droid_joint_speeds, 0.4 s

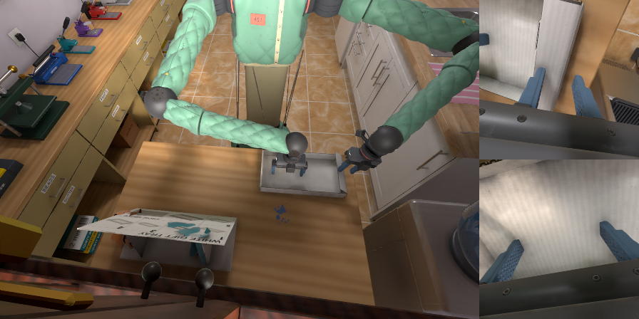R joints 76 16 -98 99 -106 80 -95, 672 130 14, 0 0 -100, 0 100 0, 110. L joints 74 68 -90 113 88 -69 44, 672 359 73, 0 -23 -97, 0 97 -23, 40. Torso joints 721. Base. Camera 1145 20 868, -52 -10 -85, -11 99 -5

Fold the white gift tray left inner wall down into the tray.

[0.00, 0.00, 0.00, 0.00, 0.00, 0.00, 0.00, 0.00, -0.05, 0.00, 0.00, -0.02, 0.02, 0.07, -0.03, 0.68, 0.000, 0.000, 0.000, 0.000]
